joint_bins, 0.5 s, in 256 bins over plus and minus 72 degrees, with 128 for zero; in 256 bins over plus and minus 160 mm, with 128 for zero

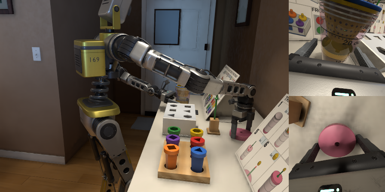R joints 56 46 -60 49 -110 78 -97, 519 -445 818, 0 0 -100, 99 11 0, 110. L joints 38 30 -78 90 -136 -5 1, 464 -57 874, 48 -86 -17, -87 -49 0, 110. Torso joints 452. Base. Camera -350 -1086 1274, 46 85 -27, 88 -47 1

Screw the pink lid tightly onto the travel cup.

128 127 128 127 128 127 128 254 129 127 128 127 128 128 128 255 128 128 128 128
